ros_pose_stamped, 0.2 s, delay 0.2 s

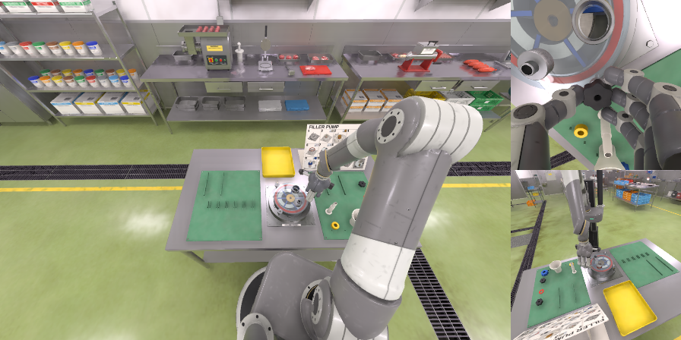R 530 99 116, 0 0 -100, 98 -18 0, 31, tips 0 -26 176, 30 18 176, 0 29 179, -30 19 176. Base. Camera 8 187 911, 55 25 -80, 41 -91 0
pose: {position: {x: 0.5305, y: 0.0986, z: 0.1160}, orientation: {x: -0.769, y: -0.639, z: 0.000, w: 0.001}}
gripper: {position: 0.0314}
thumb: {thumb_x: 0.0000, thumb_y: -0.0262, thumb_z: 0.1760}
index: {index_x: 0.0303, index_y: 0.0185, index_z: 0.1763}
middle: {middle_x: 0.0000, middle_y: 0.0285, middle_z: 0.1785}
ring: {ring_x: -0.0303, ring_y: 0.0192, ring_z: 0.1761}
base: {forward: 0.0000, left: 0.0000, turn_left: 0.000}

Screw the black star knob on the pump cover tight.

pose: {position: {x: 0.5312, y: 0.1000, z: 0.1158}, orientation: {x: -0.815, y: -0.580, z: 0.001, w: 0.001}}
gripper: {position: 0.0163}
thumb: {thumb_x: 0.0000, thumb_y: -0.0144, thumb_z: 0.1718}
index: {index_x: 0.0303, index_y: 0.0165, index_z: 0.1763}
middle: {middle_x: 0.0000, middle_y: 0.0142, middle_z: 0.1743}
ring: {ring_x: -0.0303, ring_y: 0.0171, ring_z: 0.1761}
base: {forward: 0.0000, left: 0.0000, turn_left: -0.001}
